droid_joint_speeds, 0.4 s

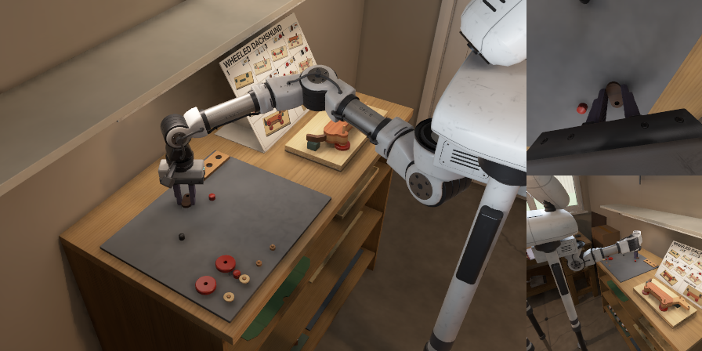R joints 22 101 -104 77 -76 79 111, 825 160 24, 0 0 -100, 85 52 0, 25. Torso joints 620. Base. Camera 88 900 956, 42 -64 -64, -84 -54 -1

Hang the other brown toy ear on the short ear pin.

[0.05, 0.08, 0.06, 0.04, 0.06, 0.07, -0.01, 0.87, 0.000, 0.000, 0.000, 0.000]
